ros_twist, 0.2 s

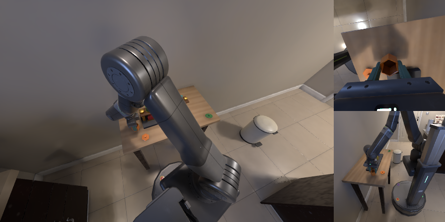R -85 490 871, 0 0 -100, 31 95 0, 45. Base. Head 54 52. Camera -129 65 1519, 36 49 -79, 81 -58 0

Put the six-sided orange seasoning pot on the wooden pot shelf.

twist: {linear: {x: 0.002, y: -0.002, z: 0.230}, angular: {x: 0.00, y: 0.00, z: 0.00}}
gripper: {position: 0.036}
cmd_vel: {linear: {x: 0.000, y: 0.000}, angular: {z: 0.00}}
head: {pan: 0.00, tilt: 0.00}
